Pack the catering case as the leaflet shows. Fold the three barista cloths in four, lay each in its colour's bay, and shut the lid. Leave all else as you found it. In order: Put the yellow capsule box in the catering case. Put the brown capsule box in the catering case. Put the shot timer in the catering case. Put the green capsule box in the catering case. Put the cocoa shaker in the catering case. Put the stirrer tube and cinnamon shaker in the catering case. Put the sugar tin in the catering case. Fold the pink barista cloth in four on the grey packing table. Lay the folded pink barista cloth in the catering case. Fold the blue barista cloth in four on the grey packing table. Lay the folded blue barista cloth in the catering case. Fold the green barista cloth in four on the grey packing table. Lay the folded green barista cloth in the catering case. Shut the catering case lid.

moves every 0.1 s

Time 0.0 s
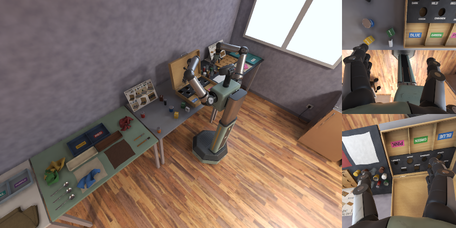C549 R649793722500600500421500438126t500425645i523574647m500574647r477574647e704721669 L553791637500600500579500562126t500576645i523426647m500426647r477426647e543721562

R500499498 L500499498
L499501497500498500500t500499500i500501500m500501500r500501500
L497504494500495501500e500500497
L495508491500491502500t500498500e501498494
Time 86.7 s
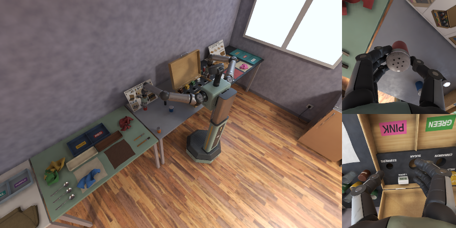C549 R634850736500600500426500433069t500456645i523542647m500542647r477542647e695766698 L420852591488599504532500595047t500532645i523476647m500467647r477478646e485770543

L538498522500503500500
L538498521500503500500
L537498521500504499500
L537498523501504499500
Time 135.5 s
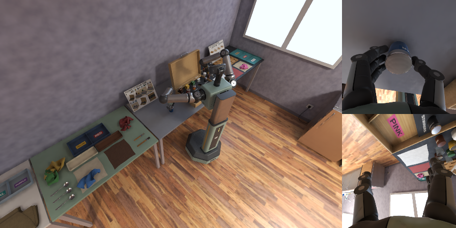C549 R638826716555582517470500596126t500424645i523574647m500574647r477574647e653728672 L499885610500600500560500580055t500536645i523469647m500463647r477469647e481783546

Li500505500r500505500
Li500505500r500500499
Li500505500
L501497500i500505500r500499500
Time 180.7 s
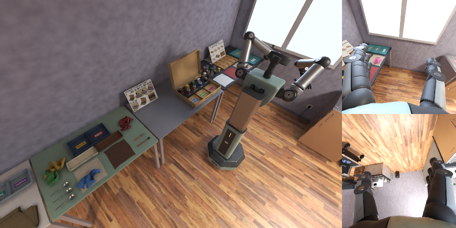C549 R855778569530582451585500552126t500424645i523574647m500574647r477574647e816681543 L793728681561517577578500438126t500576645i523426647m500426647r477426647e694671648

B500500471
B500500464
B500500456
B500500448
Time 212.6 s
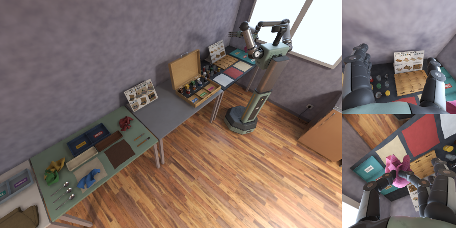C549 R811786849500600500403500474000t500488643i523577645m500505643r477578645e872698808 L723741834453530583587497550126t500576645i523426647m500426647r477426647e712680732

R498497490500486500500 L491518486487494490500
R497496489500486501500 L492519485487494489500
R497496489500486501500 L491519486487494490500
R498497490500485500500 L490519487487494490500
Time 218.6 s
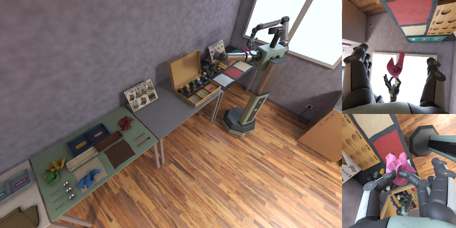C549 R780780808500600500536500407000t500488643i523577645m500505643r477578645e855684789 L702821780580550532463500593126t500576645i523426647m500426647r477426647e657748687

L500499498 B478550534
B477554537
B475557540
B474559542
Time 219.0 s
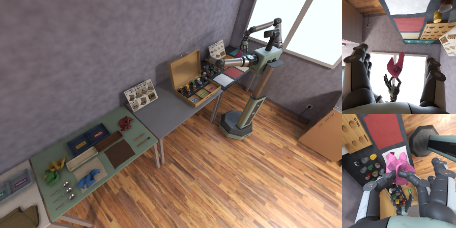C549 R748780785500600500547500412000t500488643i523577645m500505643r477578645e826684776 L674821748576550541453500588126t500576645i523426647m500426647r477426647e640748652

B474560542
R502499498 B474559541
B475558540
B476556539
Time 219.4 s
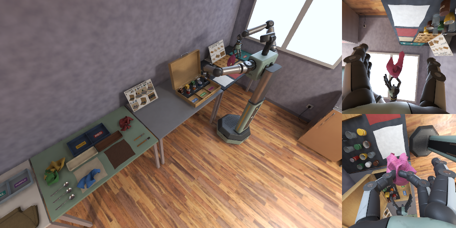C549 R717780757500600500557500418000t500488643i523577645m500505643r477578645e795684757 L648821711571550550442500582126t500576645i523426647m500426647r477426647e627748612

B478552536
B479548534
B483541529
B485535525
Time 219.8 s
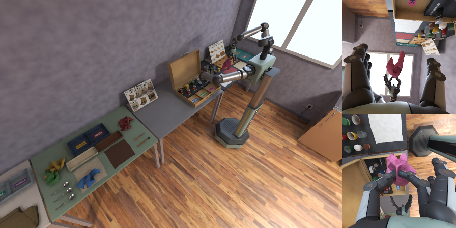C549 R696780732500600500565500424000t500488643i523577645m500505643r477578645e773684740 L632821680565550557434500575126t500576645i523426647m500426647r477426647e620748578

B489527519
B492520514
B495512508
hold
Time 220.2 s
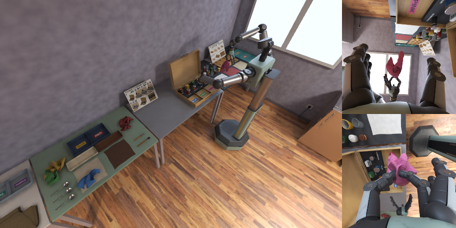C549 R688780723500600500568500427000t500488643i523577645m500505643r477578645e763685732 L627821669563550559432500573126t500576645i523426647m500426647r477426647e618748563

B500503500
B501507500
B502512500
B502516500
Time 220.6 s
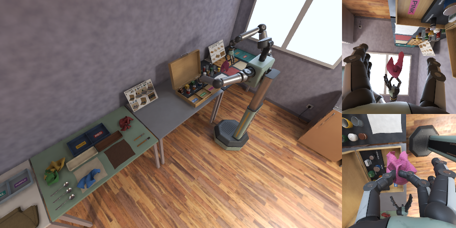C549 R686780722500600499568500427000t500488643i523577645m500505643r477578645e761685730 L625821668563551559432500573126t500576645i523426647m500426647r477426647e616748561

B502520500
B502524500
B502528499
B503532499
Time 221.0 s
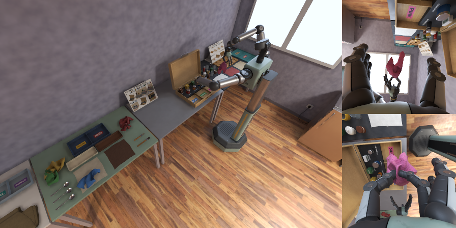C549 R677780714500600500568500426000t500488643i523577645m500505643r477578645e752684723 L615821660563550559432500573126t500576645i523426647m500426647r477426647e607749555

B504535500
B504539500
B504543500
B504545500
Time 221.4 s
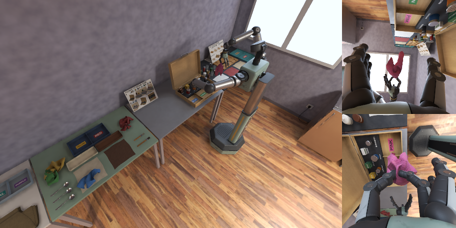C549 R663780704500600500568500426000t500488643i523577645m500505643r477578645e739684713 L601821650563550559432500573126t500576645i523426647m500426647r477426647e594748545

B505549500
B505551499
B505554499
B505557500
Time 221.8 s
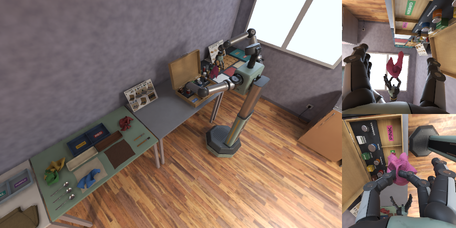C549 R645780690500600500568500426000t500488643i523577645m500505643r477578645e721684699 L583821636563550559432500573126t500576645i523426647m500426647r477426647e576748531

B506559500
B506561500
B506562499
B506564499
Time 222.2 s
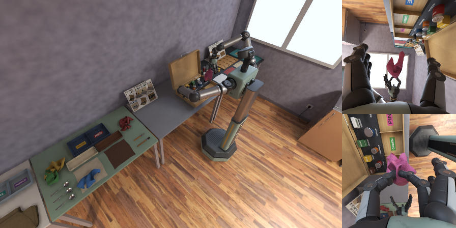C549 R623780674500600500568500426000t500488643i523577645m500505643r477578645e700684683 L561821620563550559432500573126t500576645i523426647m500426647r477426647e554748515

B506563500
B506565500
B506565499
B506565499
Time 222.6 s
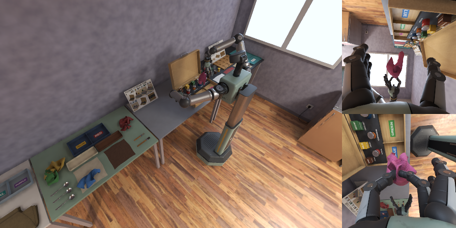C549 R600780657500600500567500426000t500488643i523577645m500505643r477578645e678684666 L538821602564550559432500573126t500576645i523426647m500426647r477426647e532748498

B506566500
B506565500
B506563500
B507564499
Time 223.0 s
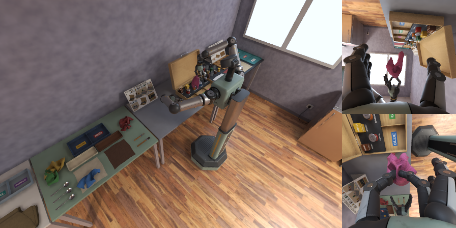C549 R577780639500600500567500426000t500488643i523577645m500505643r477578645e654684649 L515821585564550559432500573126t500576645i523426647m500426647r477426647e509748481

B506561499
B506560500
B505557500
B505555500
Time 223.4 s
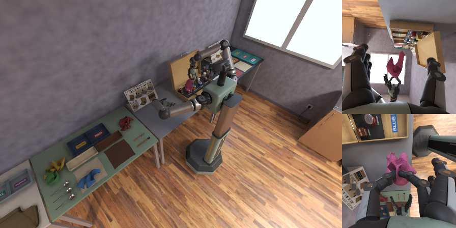C549 R557780624500600500567500426000t500488643i523577645m500505643r477578645e634684633 L494821570564550559432500574126t500576645i523426647m500426647r477426647e487748465

B505553499
B505551499
B505548500
B504545500
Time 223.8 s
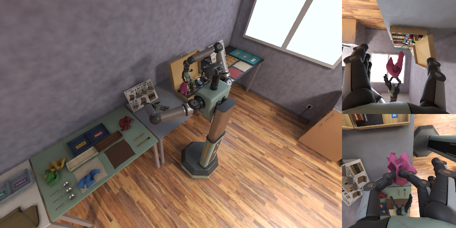C549 R539780611500600500567500426000t500488643i523577645m500505643r477578645e616684620 L477821557564550559432500574126t500576645i523426647m500426647r477426647e469748452

B504542500
B504537500
B503534500
B503531499
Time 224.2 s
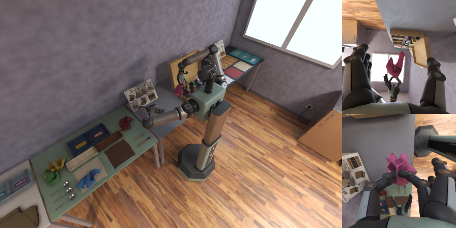C549 R526780601500600500567500426000t500488643i523577645m500505643r477578645e602684609 L464821547564550558432500574126t500576645i523426647m500426647r477426647e456748442

B503527499
B502522500
B501518500
B501514500
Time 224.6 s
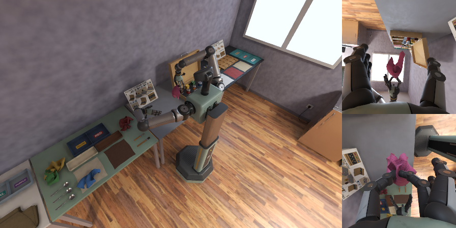C549 R519780595500600500567500426000t500488643i523577645m500505643r477578645e594684603 L456821542564550558433500574126t500576645i523426647m500426647r477426647e447748436

B501509500
B501505500
hold
hold
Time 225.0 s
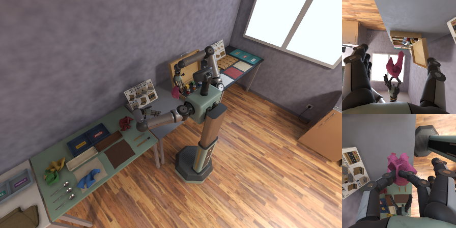C549 R517780595500600500567500426000t500488643i523577645m500505643r477578645e592684602 L455821541564550558433500574126t500576645i523426647m500426647r477426647e445748434

hold
hold
hold
hold
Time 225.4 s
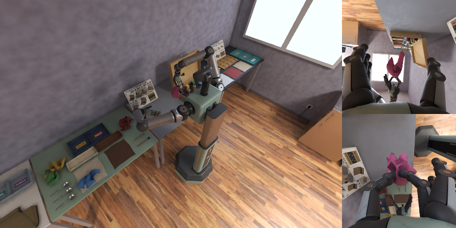C549 R517780594500600500567500426000t500488643i523577645m500505643r477578645e592684602 L455821541564550558433500574126t500576645i523426647m500426647r477426647e445748434

hold
Li500495498r500495498
Li500486493r500486493
Li500482490r500480489
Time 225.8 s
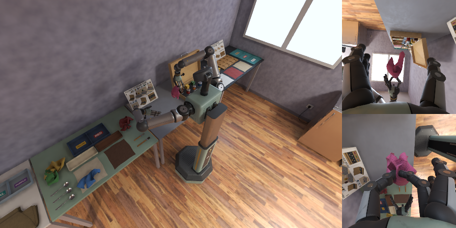C549 R517780595500600500567500426000t500488643i523577645m500505643r477578645e592684602 L455821541564550558432500574126t500576645i523418643m500426647r477418643e445748434

Li500477485r500484491
Li500484489r500487491
Li500488491r500489491
Li500495496
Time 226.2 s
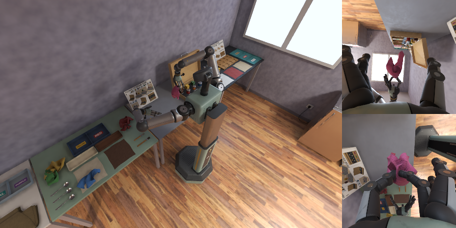C549 R517780594500600500567500426000t500488643i523577645m500505643r477578645e592684602 L455821541564550558433500574126t500576645i523399630m500426647r477401632e445748434

hold
hold
hold
hold
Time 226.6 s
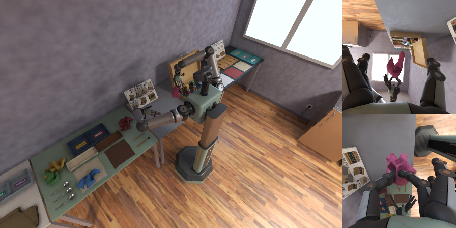C549 R517780595500600500567500426000t500488643i523577645m500505643r477578645e592684602 L455821541564550558433500574126t500576645i523397629m500426647r477398629e445748434

hold
hold
hold
hold
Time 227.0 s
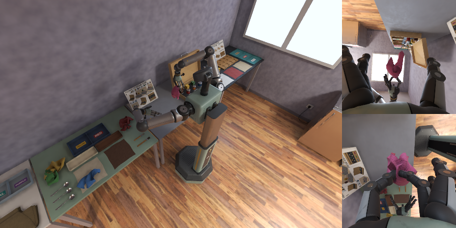C549 R517780594500600500567500426000t500488643i523577645m500505643r477578645e592684602 L455821541564550558433500574126t500576645i523397629m500426647r477398629e445748434

hold
hold
hold
hold
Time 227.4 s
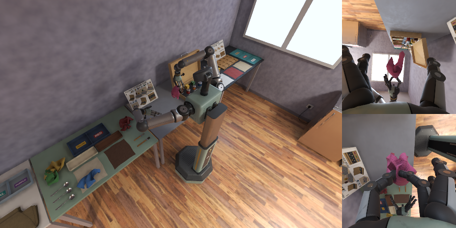C549 R517780594500600500567500426000t500488643i523577645m500505643r477578645e592684602 L455821541564550558433500574126t500576645i523397629m500426647r477398629e445748434

hold
hold
hold
hold
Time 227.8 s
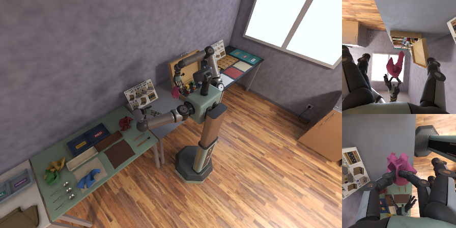C549 R517780595500600500567500426000t500488643i523577645m500505643r477578645e592684602 L455821541564550558433500574126t500576645i523397629m500426647r477398629e445748434

hold
hold
hold
hold
L508498503501499499500t500499501m500502501
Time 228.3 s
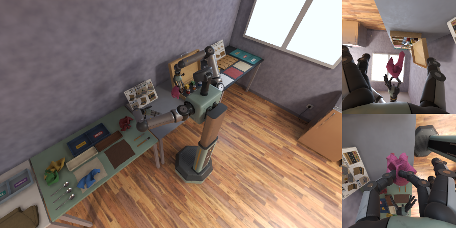C549 R517780595500600500567500426000t500488643i523577645m500505643r477578645e592684602 L455821541564550558433500574126t500576645i523397629m500426647r477398629e445748434

L515497507502498498500t500495502i500501501m500509503r500502502
L522495509503497498500t500498500i500500499m500501500r500499500
L528494511504497497500t500496499i500500499m500503499
L531494511504496496500t500494499i500499499m500503498
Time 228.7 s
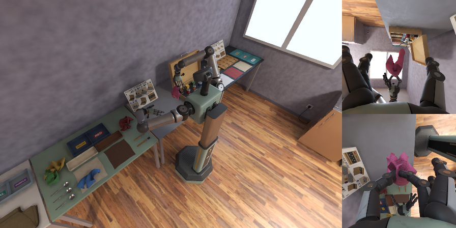C549 R517780594500600500567500426000t500488643i523577645m500505643r477578645e592684602 L463819545563545563430499571125t500572646i523399630m500430648r477397629e446750432

L531495511504496496500t500491499m500508499
L530495510505496497500t500490499m500510499
L530496509505496496500t500497501i500502502m500507502r500502502
L530495509505496496500t500490502i500506505m500518502r500504504
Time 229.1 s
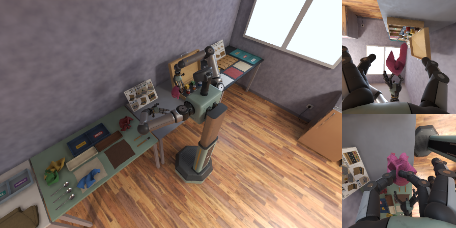C549 R517780595500600500567500426000t500488643i523577645m500505643r477578645e592684601 L476817550562537569426499567105t500563645i523397629m500440647r477397629e447753430

L530494510504496496500t500503500i500501500m500501500r500501500
L529494510504496496500t500499499i500499499m500502498r500499499
L530495510505496496500t500498498m500500498
L530494511505496497500t500493499m500506499e496504510
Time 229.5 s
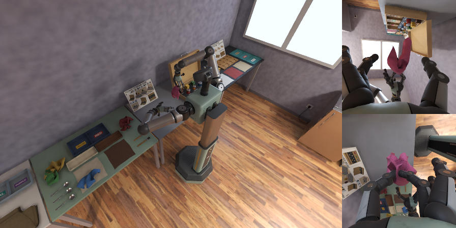C549 R517780595500600500567500426000t500488643i523577645m500505643r477578645e592684601 L488815555560529575422499562099t500562645i523398629m500445647r477398629e446756432

L530493512504496497500t500489500m500510500e495504513
L529493512504496496500t500488500m500511500e495507515
L529495512504496496500t500490500m500511500
L529498515504497497500t500492500m500505500
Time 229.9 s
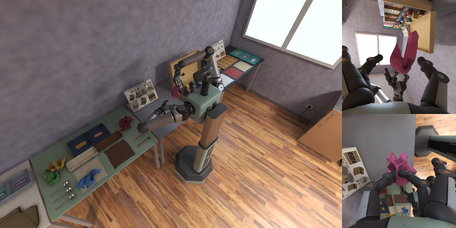C549 R517780595500600500567500426000t500488643i523577645m500505643r477578645e592684602 L501812561556521580418500558076t500551645i523397629m500457647r477397629e444758438

L527501518503498498500t500494500m500505500
L523503520t500493500m500505500
L518503521501499500500t500492500
L512502517t500491500m500504500
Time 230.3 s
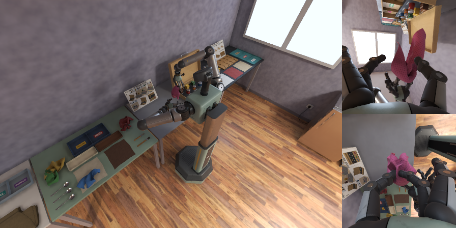C549 R517780595500600500567500426000t500488643i523577645m500505643r477578645e592684601 L510813570555517582417500556064t500544645i523397629m500462647r477397629e442764450

L509501510t500496500i500502502m500511499r500502502e497502517
L505500504t500500499i500500501m500501500r500501500
Lt500498500
hold
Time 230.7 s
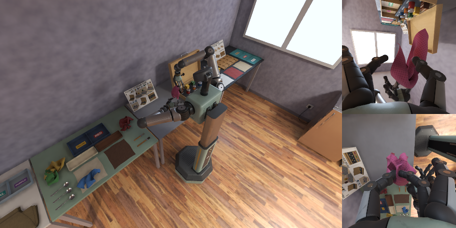C549 R518780595500600500567500426000t500488643i523577645m500505643r477578645e592685601 L512814573555517582417500556056t500540645i523397629m500467646r477400631e441765454

Lt500497500
Li500499499r500498498
hold
Lr500498498
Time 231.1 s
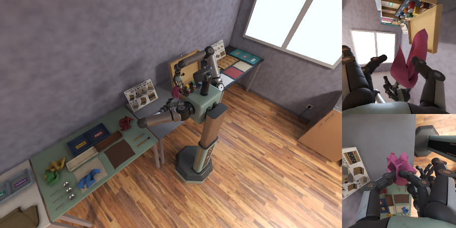C549 R517780595500600500567500426000t500488643i523577645m500505643r477578645e592685601 L512814573555517582417500556055t500538645i523399631m500465647r477403634e441765454

L501500499i500498498
Lr500498498
hold
Lr500496497
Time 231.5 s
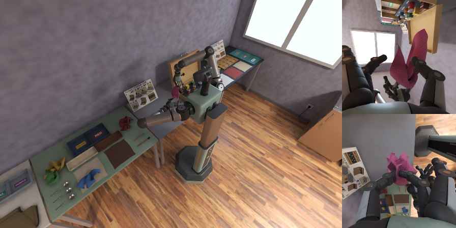C549 R517780595500600500567500426000t500488643i523577645m500505643r477578645e592685601 L512814572555517582417500556055t500537645i523399631m500465647r477405635e441765454

hold
hold
Lr500496496
Lr500496496
